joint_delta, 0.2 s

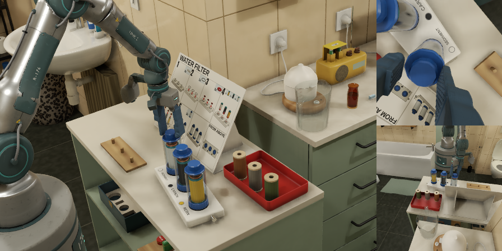R joints -40 35 106 -1 38 -10, 445 340 963, 1 0 -100, -76 64 -1, 48. Torso joints 245. Base. Camera 394 -1164 1838, 7 86 -50, 99 -14 -10

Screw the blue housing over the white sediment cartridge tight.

R503498503501502399460 B500500500
